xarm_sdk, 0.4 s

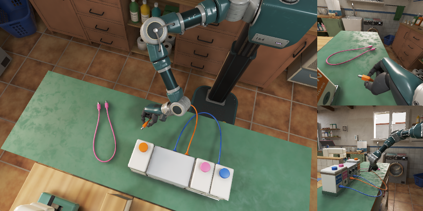R 517 -404 948, 49 -19 -85, -37 -93 0, 5, tips 16 32 124, 16 59 125, 6 45 63, -10 42 56, -22 42 51. Base. Camera 815 -252 1945, -37 -11 -92, -30 96 0
arm.set_servo_cartesian([517.3, -404.5, 948.1, -179.9, -31.7, -21.6])
arm.set_gripper_position(44)
arm.move_thumb(15.9, 32.4, 123.9)
arm.move_index(16.3, 59.4, 125.1)
arm.move_middle(6.5, 45.3, 62.8)
arm.move_ring(-9.6, 42.1, 56.0)
arm.move_little(-21.8, 41.6, 51.0)
base.move(0.0, 0.0, 0.0)

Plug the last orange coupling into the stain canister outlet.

arm.set_servo_cartesian([549.5, -369.0, 951.2, -179.9, -30.0, -1.6])
arm.set_gripper_position(0)
arm.move_thumb(18.2, 50.5, 117.8)
arm.move_index(18.7, 43.0, 118.9)
arm.move_middle(6.4, 44.8, 62.8)
arm.move_ring(-10.2, 42.7, 55.9)
arm.move_little(-21.1, 40.8, 51.8)
